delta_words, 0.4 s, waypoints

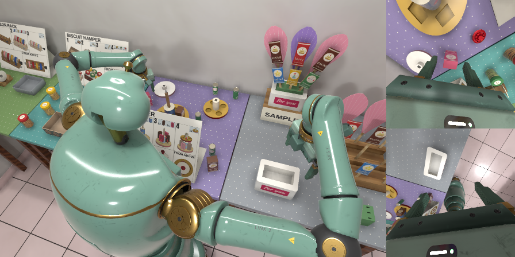R 272 671 388, 0 100 0, 24 0 -97, 110. L -302 908 949, -2 100 6, -93 0 -36, 63. Base. Camera 1049, -5 79 61, 100 6 0

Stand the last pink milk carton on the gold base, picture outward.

R right 0 L left 18 down 26 away 33 tipaway 1 ccw 5 tipleft 1 B500500500
